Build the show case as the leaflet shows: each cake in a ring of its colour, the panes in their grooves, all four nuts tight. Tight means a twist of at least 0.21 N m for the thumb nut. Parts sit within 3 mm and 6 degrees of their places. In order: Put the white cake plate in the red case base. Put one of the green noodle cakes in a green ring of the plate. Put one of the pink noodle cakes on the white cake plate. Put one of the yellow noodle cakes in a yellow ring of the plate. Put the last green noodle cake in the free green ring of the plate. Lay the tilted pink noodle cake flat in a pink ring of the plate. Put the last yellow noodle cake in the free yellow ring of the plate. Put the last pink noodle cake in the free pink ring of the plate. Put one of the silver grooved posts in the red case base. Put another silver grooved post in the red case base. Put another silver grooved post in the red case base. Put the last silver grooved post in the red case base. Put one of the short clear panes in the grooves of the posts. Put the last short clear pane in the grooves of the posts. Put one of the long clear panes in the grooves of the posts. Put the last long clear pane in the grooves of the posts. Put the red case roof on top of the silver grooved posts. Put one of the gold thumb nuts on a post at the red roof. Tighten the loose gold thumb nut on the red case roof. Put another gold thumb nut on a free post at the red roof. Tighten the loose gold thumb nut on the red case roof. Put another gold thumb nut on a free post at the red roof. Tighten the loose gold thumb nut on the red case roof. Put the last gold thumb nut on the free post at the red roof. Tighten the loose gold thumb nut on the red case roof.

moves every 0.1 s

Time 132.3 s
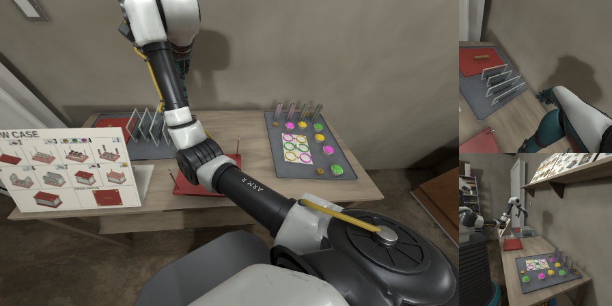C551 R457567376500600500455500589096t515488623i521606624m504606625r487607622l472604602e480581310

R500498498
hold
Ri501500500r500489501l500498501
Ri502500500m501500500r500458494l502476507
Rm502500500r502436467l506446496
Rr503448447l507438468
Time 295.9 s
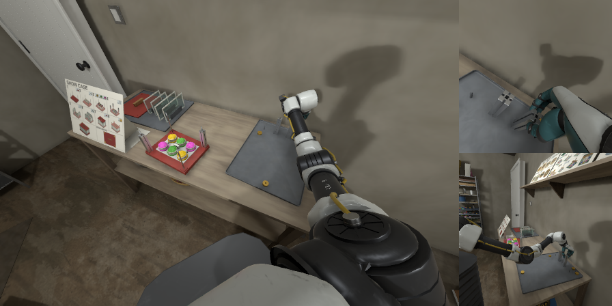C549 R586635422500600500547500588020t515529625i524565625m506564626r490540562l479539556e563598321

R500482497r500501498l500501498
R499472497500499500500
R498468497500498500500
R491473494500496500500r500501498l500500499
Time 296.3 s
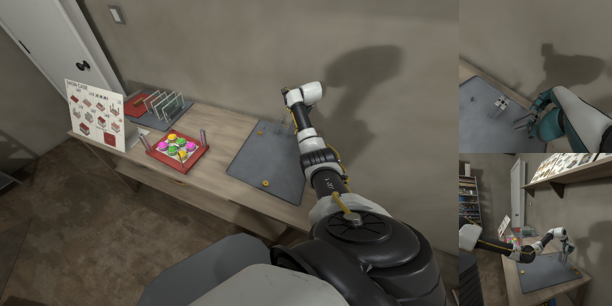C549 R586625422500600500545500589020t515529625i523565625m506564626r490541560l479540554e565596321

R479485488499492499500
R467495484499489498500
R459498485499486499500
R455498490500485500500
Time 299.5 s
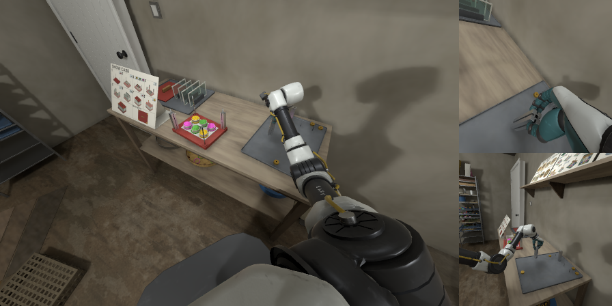C549 R556624417500600500513500599020t515529625i523565625m506564626r490542559l479540554e559604317

R487491497500495500500
R473484495500490500500
R460479494500487500500
R452479494499485500500
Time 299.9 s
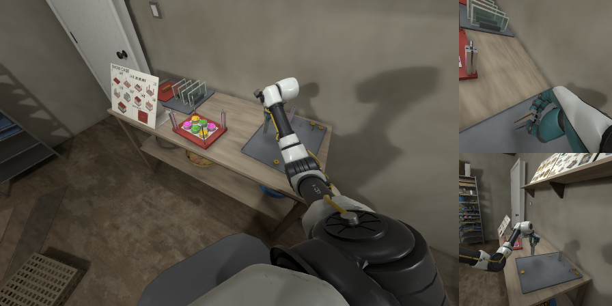C549 R547620416500600500502500600020t515529625i523565625m506564626r490542559l479540554e555604319

R449479495499484500500
R448480495499484500500
R450481494499484500500
R451482493499484500500
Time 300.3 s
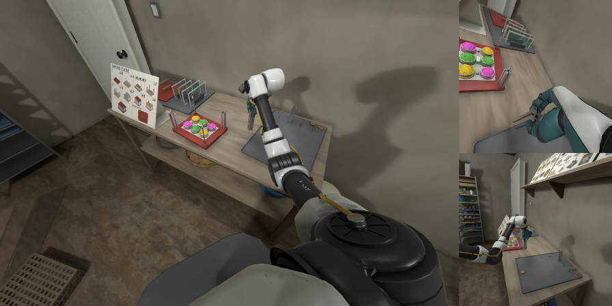C549 R523612414501600498476502597020t515529625i523565625m506564626r490542559l479540554e541603323

R450482492500483500500
R449482491500483500500
R450480489500483500500
R451479488500483500500
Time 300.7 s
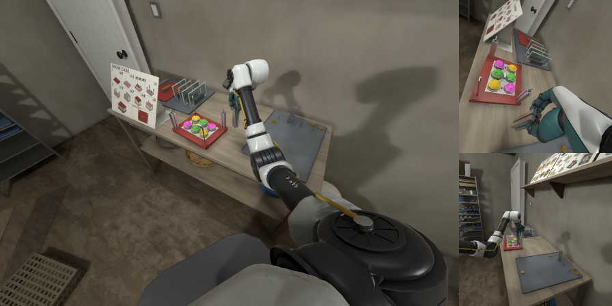C549 R505606411501600499456502590020t515529625i523565625m506564626r490542559l479540554e527600325

R452478487501482500500
R451478487501482501500
R451478487500483501500
R451480488500484501500
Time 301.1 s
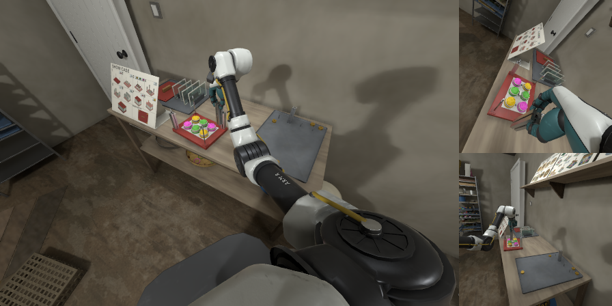C549 R485598407501600499435501576020t515529625i523565625m506564626r490542559l479540554e514594326

R452482487501485501500
R455485486501486501500
R466491489500490501500
R477499492500493501500
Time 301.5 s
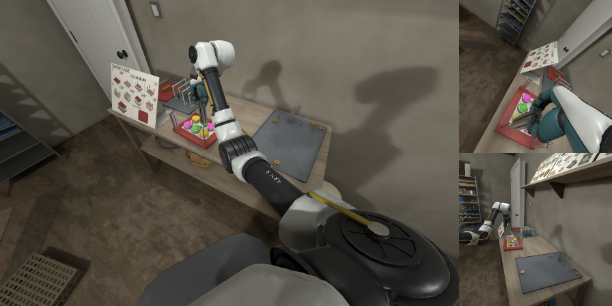C549 R467592402500600500421500561020t515529625i523565625m506564626r490542559l479540554e504588325

R489501496
hold
hold
hold
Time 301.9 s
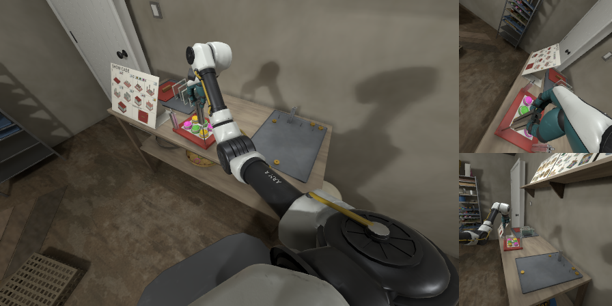C549 R465593401500600500420499560020t515529625i523565625m506564626r490542559l479540554e502588325

hold
R500499498501499500500
R500501498502498499500
R500503497502497499500
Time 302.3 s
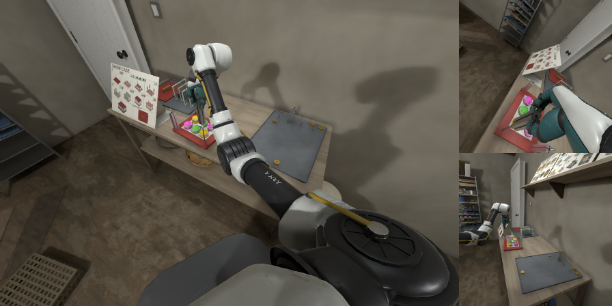C549 R465594401500600502419499558020t515529625i523565625m506564626r490542559l479540554e502588324

R500504497
R500504498
R500503499
R500503498t499506498
